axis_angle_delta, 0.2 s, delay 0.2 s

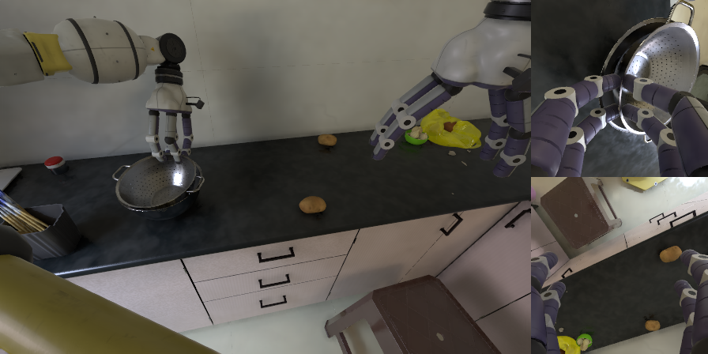R 649 -187 1181, 0 0 -100, -9 100 0, 202, tips 29 -117 235, 29 116 235, -29 116 235, -29 -116 235. L 636 549 999, -44 -10 -89, -87 -18 45, 0, tips 29 14 234, 29 -10 233, -29 -8 234, -29 16 234. Camera 150 28 1453, 71 25 -66, 34 -94 0

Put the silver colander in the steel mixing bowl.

right position: 0.0 0.0 0.0
left position: 0.5 0.1 0.6; rotation: -0.22 0.98 -0.01 0.5; gripper: 0.6; thumb: 0.0 0.5 0.0; index: 0.0 -0.5 0.0; middle: 0.0 -0.5 0.0; ring: 0.0 0.5 0.0
